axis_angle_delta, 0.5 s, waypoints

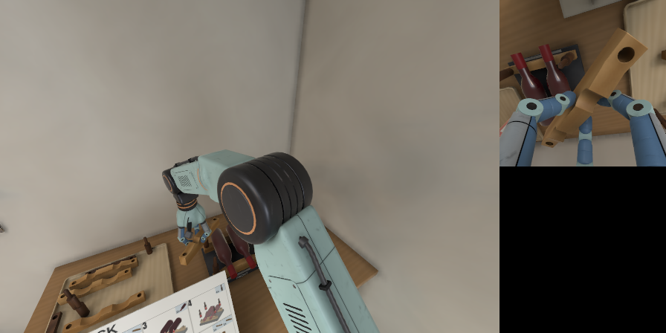R 545 123 234, 0 -8 -100, 69 72 -6, 29, tips 0 -18 147, 19 16 148, -19 16 148. Base. Camera 50 168 743, 80 -41 -44, -45 -89 0

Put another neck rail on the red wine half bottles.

position: -2.5 -7.8 0.2; rotation: -0.11 -0.12 -0.99 37.3; gripper: 1.4; thumb: 0.0 2.8 -1.5; index: -1.0 -2.1 -0.8; middle: 1.0 -2.1 -0.8
